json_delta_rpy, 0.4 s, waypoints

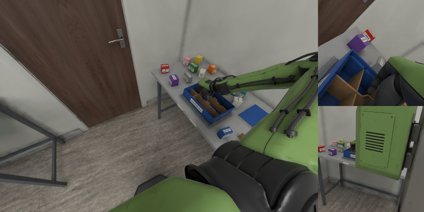R 488 -516 71, 17 -25 -95, 98 2 17, 4, tips 15 33 124, 16 61 125, 6 43 74, -10 40 66. Base. Head -25 52. Camera 118 -32 611, 56 -26 -79, -42 -91 0

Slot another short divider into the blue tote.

{"arm": {"position": {"x": 0.0, "y": 0.0, "z": 40.0}, "rotation": {"roll": 0.0, "pitch": 0.1, "yaw": 0.0}, "thumb": {"thumb_x": 0.0, "thumb_y": -0.8, "thumb_z": 0.0}, "index": {"index_x": -0.1, "index_y": -0.1, "index_z": 0.0}, "middle": {"middle_x": 0.1, "middle_y": 0.1, "middle_z": 0.7}, "ring": {"ring_x": 0.0, "ring_y": -0.3, "ring_z": -0.1}}, "base": {"forward": 0.1, "left": 0.0, "turn_left": -0.1}}
